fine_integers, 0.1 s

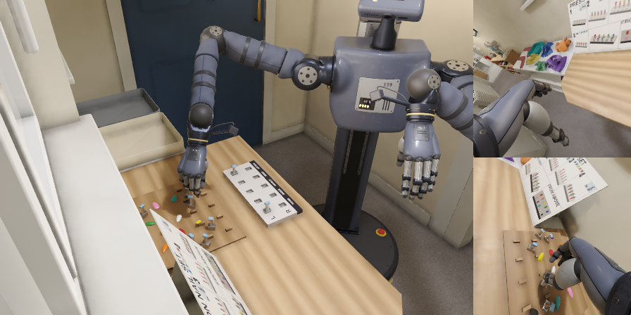R 461 -513 105, 0 0 -100, 100 -5 0, 12, tips 15 28 124, 15 66 126, 6 44 74, -10 40 66, -21 39 60. L 527 23 276, 0 0 -100, -100 0 0, 96, tips 15 12 123, 21 -106 124, 4 -106 125, -13 -107 122, -28 -104 102. Base. Camera 1306 -228 873, -79 -16 -59, -18 98 -2
46098,-51289,10542,22764,21644,-63,1230,1501,2759,12424,1502,6625,12559,614,4352,7411,-978,4000,6632,-2143,3921,5962,52701,2343,27638,22217,-22211,-16,9600,1508,1200,12309,2108,-10568,12423,399,-10622,12529,-1253,-10688,12155,-2813,-10441,10220,0,0,0

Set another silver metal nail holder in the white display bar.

44633,-53673,10211,24769,19330,-50,1258,1517,2783,12424,1486,6595,12551,625,4363,7407,-980,4000,6634,-2082,3919,5904,52702,2344,27642,22217,-22211,-8,9600,1508,1200,12309,2108,-10568,12423,399,-10622,12529,-1253,-10688,12155,-2813,-10441,10220,-1,3,0
